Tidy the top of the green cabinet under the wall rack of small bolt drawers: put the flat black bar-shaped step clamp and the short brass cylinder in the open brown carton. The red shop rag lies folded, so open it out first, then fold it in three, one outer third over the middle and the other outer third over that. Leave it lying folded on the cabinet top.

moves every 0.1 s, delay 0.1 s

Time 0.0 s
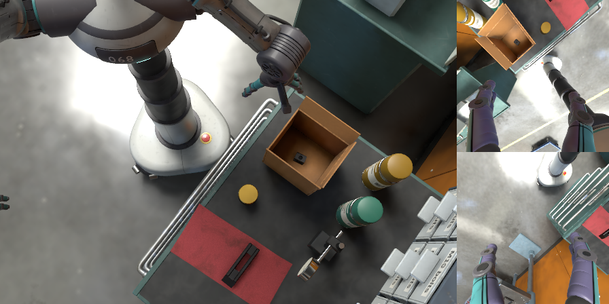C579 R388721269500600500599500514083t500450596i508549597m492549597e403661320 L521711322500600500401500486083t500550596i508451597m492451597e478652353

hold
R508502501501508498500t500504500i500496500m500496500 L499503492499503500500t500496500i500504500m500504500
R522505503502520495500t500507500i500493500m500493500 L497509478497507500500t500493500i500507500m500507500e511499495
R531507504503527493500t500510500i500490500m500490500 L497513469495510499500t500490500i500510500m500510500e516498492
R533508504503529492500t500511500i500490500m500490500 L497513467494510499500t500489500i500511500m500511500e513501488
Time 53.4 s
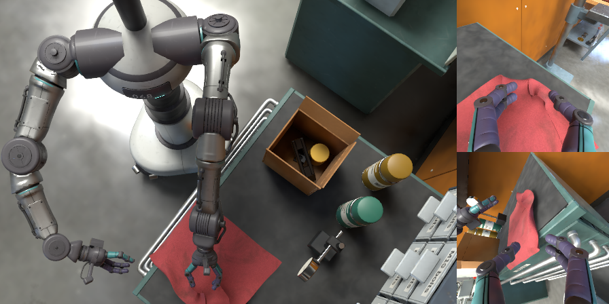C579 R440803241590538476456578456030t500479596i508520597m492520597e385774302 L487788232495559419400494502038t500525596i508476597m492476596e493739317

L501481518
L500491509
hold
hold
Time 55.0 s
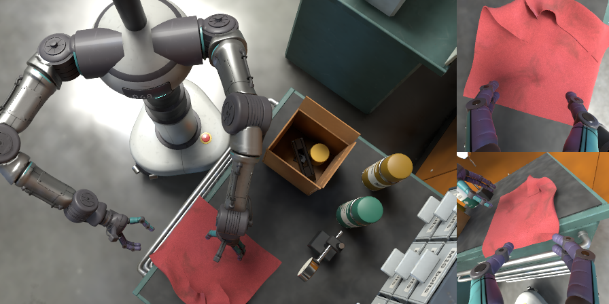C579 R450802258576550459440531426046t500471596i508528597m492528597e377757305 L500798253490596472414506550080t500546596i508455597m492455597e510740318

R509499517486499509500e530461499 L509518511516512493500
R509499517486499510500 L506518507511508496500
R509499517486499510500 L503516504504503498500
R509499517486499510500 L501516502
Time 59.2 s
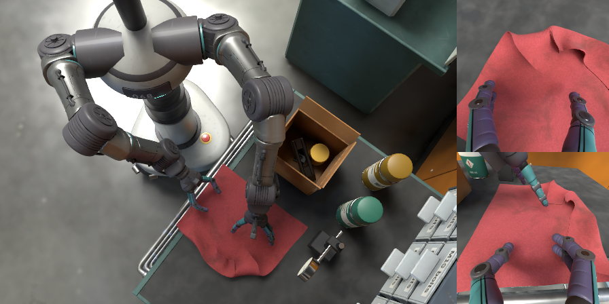C579 R491808281565550442440486421046t500471596i508528597m492528597e431741309 L516806258494582443403508522083t500550596i508450597m492451597e520734324

R503508501e500510496 L490511485488492503500
R500506500e498508496 L490513487490493503500
Re497505497 L494509492
hold
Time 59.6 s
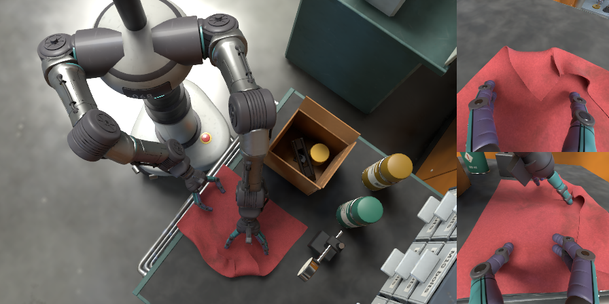C579 R493811282565549442440486421046t500471596i508528597m492528597e432745308 L512810250498569428400505508083t500550596i508450597m492451597e512739319

L500500500499500500500
hold
hold
hold
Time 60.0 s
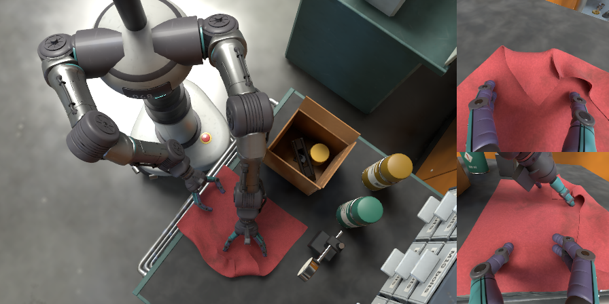C579 R492811282565549442440486421046t500471596i508528597m492528597e431746307 L512811250498568427400505507083t500550596i508450597m492451597e511740318

hold
R500501501
hold
R500501500
R500501500
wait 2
L497498495
L494497490500500501500
R500502500 L492498488500501501500
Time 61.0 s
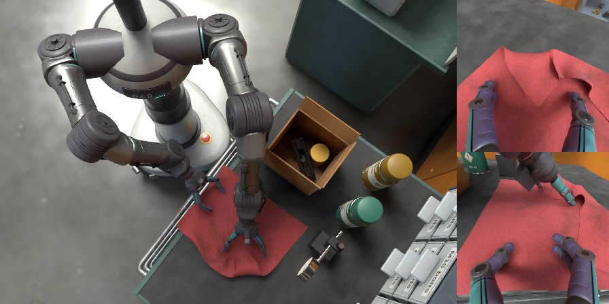C579 R493811282565549442440487421046t500471596i508528597m492528597e431746307 L511811249498568427400505507083t500550596i508450597m492451597e511741318

L492499487500502500500
R500501500 L492499487499503500500
Rt500499500 L491499487
L491497486498501500500
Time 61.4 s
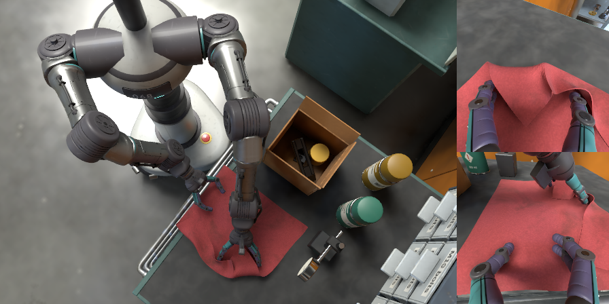C579 R493812282565549443440487421046t500471596i508528597m492528597e431746307 L508810243496568427401504510083t500550596i508450597m492451597e510744316

L492494486497501500500
L494491487496500500500
L494490488496499501500
L493490487495498501500
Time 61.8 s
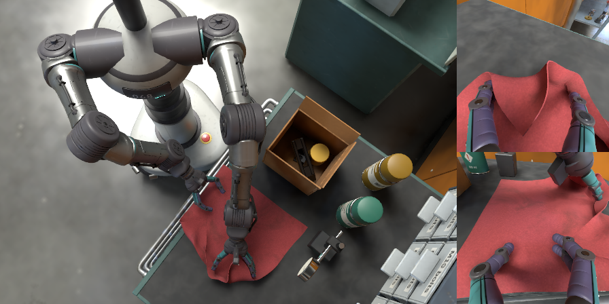C579 R493812282565549443440487421046t500471596i508528597m492528597e431746307 L504808237495565424401504510083t500550596i508450597m492451597e508747315

L494493485493498500500
L495499484491498500500
Rt500499501 L495504484490499501500
L495506485490499501500
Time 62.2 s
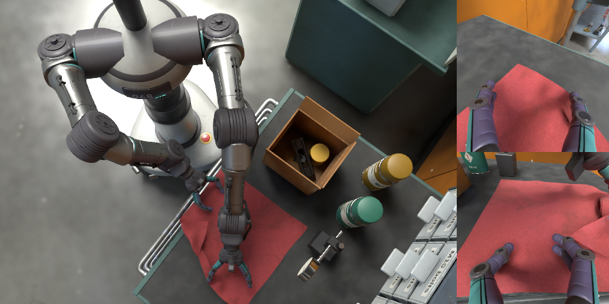C579 R493812282565549442440487421046t500471596i508528597m492528597e431746307 L502805231497557418400505507083t500550596i508450597m492451597e504751313

L495506486491498501500
Rt500498500 L497504491494499500500
hold
L500500500
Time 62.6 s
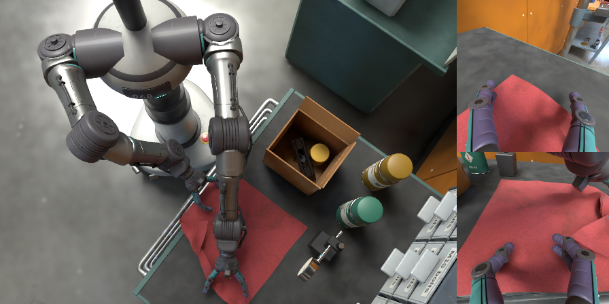C579 R492811282565549443440487421046t500471596i508528597m492528597e431746307 L500807225497546411400504505083t500550596i508450597m492451597e501760311

hold
R498499501499500502500 L500498502t500497500i500502500m500501500
R487492504495498507500e492489500 L502486513502500500500t500494500i500506500m500505500
R476484507491495512500 L504476527505501500500t500494500i500509500m500508500
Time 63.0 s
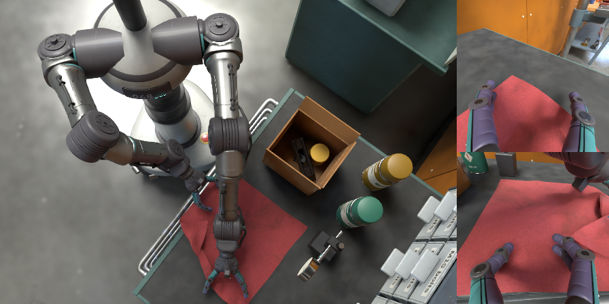C579 R492811282565550442440486421046t500471596i508528597m492528597e431745308 L500807225497546411400504505083t500550596i508451597m492451597e501759311

R477484504487493515500t500501500 L504482537512503498500t500495500i500505500
R484490500485491517500e498482508 L504494542520505497500t500496500i500504500
R487494496485491518500e498489505 L504500543524506496500t500497500i500503500m500503500
R487495493486492518500e498491505 L502502543524506496500t500497500
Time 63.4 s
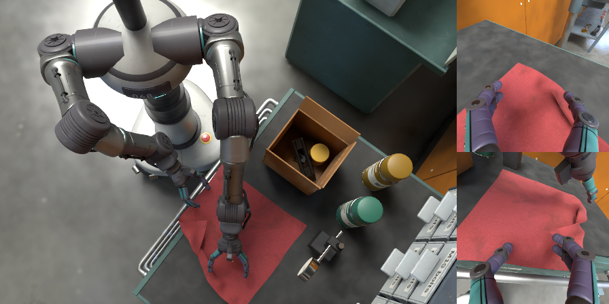C579 R483806283560553439455460420047t500470596i508528597m492528597e428736310 L502801240495561421401505510073t500543596i508459597m492459597e505739317

R488496493486492518500e498493504 L502502543524505496500t500499500i500501500m500501500
R488496494485492518500e500493505 L503503542524505496500t500490502i500509501m500509501
R488496493485492518500e501493505 L504505540524506496500t500501500i500501500m500501500
R488496493485491518500e499495503 L504507537522505496500t500495500i500504500m500504500
